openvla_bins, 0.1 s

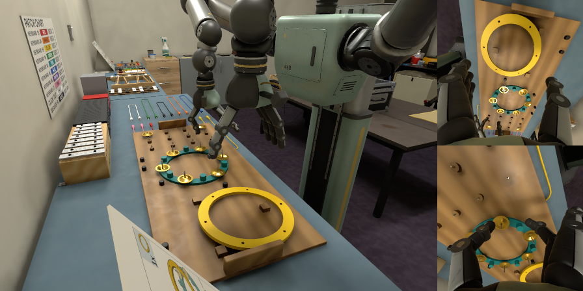R -37 -54 891, 3 90 42, 100 1 -10, 53, tips 0 -36 145, 23 97 134, 0 35 147, -23 103 129. L 57 -2 528, 0 90 43, -90 19 -39, 126, tips 0 76 145, 23 -74 147, 0 -74 147, -23 -74 147. Base. Camera 1239, 0 -90 -43

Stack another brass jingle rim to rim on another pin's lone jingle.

125 122 143 129 124 127 109 128 128 128 128 128 128 128 128 128 128 128 128 128 128 128 128 128 128 255 128 128 128 128 128 128 128 128 128 128 128 128 128 128 128
